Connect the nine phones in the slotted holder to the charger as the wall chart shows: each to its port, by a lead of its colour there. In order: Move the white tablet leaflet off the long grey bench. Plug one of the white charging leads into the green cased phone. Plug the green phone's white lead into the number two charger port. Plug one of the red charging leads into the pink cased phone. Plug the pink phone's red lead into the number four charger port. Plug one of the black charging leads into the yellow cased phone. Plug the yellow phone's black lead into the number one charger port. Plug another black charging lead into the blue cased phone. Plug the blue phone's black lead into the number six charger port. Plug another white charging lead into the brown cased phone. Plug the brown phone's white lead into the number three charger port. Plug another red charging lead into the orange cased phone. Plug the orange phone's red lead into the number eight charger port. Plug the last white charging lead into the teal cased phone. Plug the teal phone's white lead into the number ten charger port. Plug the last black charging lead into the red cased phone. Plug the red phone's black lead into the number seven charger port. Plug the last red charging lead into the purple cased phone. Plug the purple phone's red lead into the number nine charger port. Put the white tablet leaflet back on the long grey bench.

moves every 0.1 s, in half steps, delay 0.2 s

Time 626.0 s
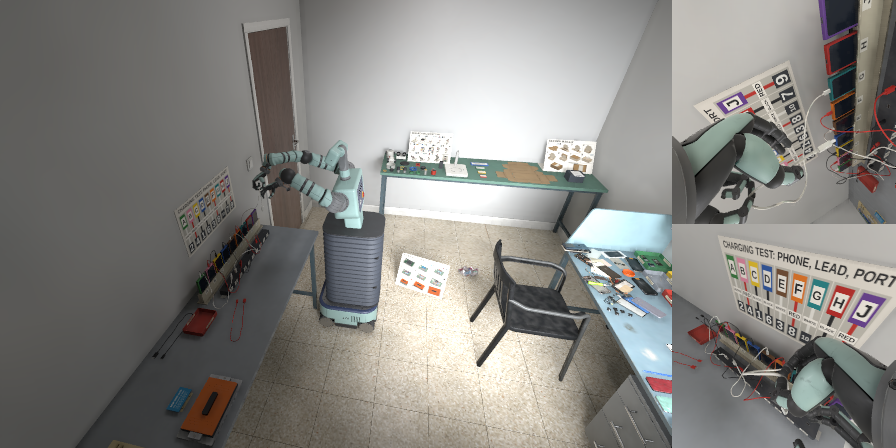C533 R382731702518579442402521498000t514532590i516543592m506538554e449708780 L388750717480541411598500478027t512481604i518440605m503441605e432698685

hold
hold
L502498501
L500498503
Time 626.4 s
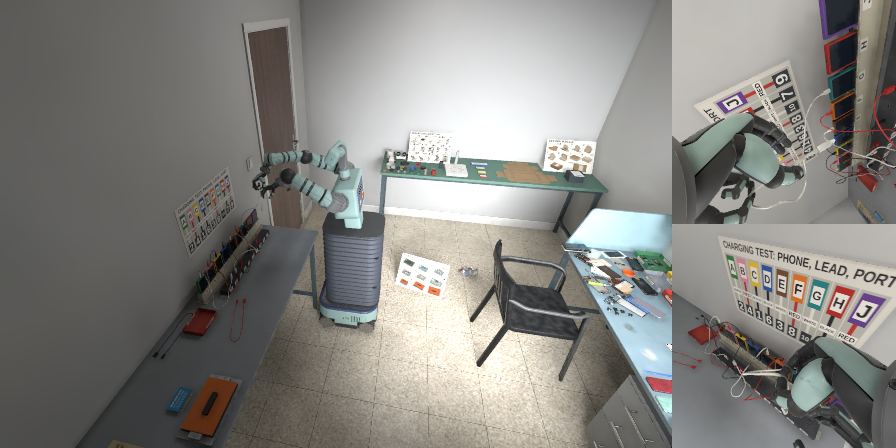C533 R383730702518579442402521498000t514532590i516543592m506538554e449708780 L388749717480541411598500478027t512481604i518440605m503441605e432698685

hold
hold
hold
L502510494500514500500
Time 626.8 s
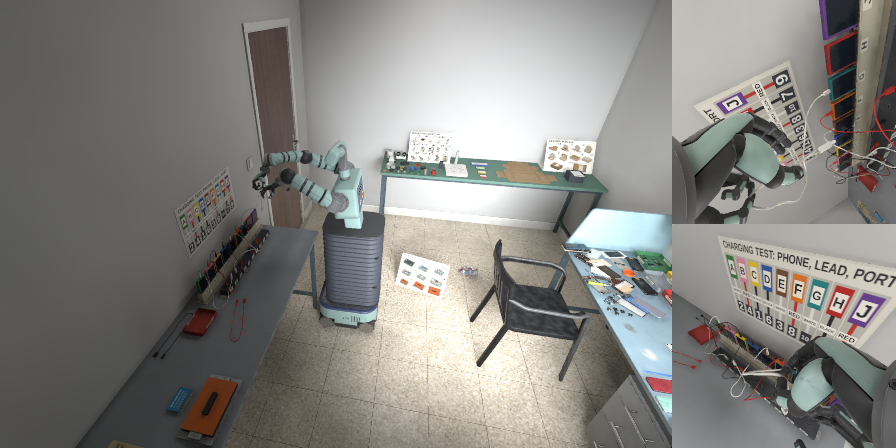C533 R382730702518579442402521498000t514532590i516543592m506538554e449708780 L388750717480541411598500478027t512481604i518440605m503441605e432698685

L499524489500532500500
L495532481500544500500
L493538477500548500500
L494536472502542501500
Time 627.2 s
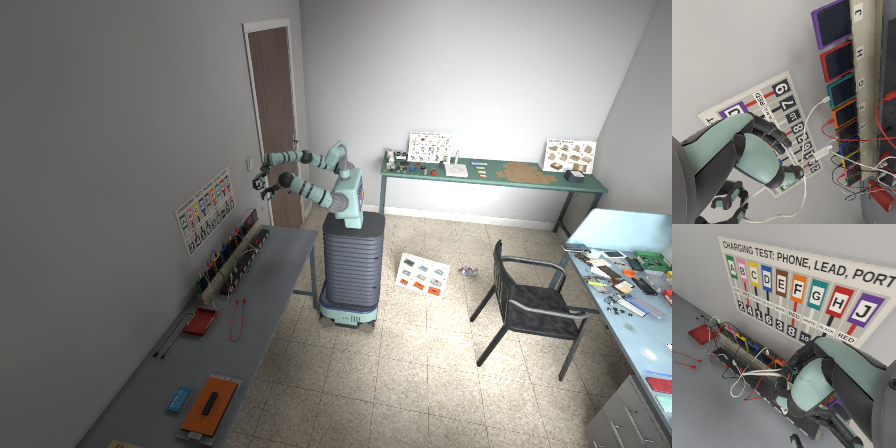C533 R383730702518579442402521498000t514532590i516543592m506538554e449708781 L386755715462541417591500458027t512481604i518440605m503441605e428704675

L492530471502530501500
L492524471499516502500
R505496504 L493518474
L497510485
